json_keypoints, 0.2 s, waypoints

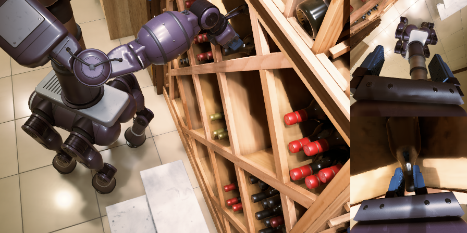R 664 116 1073, 46 45 -77, 71 -71 1, 21. L 361 142 1163, 0 0 -100, 0 -100 0, 94. Camera 886 -722 1849, -27 51 -81, 89 45 -1
{"right": {"points": [608.8, 62.4, 1165.3, 649.8, 130.5, 1073.1, 678.6, 101.8, 1073.6]}, "left": {"points": [361.5, 142.4, 1283.3, 361.5, 85.4, 1163.3, 361.4, 199.4, 1163.3]}}

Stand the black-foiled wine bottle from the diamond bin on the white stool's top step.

{"right": {"points": [608.9, 62.5, 1165.2, 643.4, 137.1, 1072.9, 685.1, 95.4, 1073.7]}}
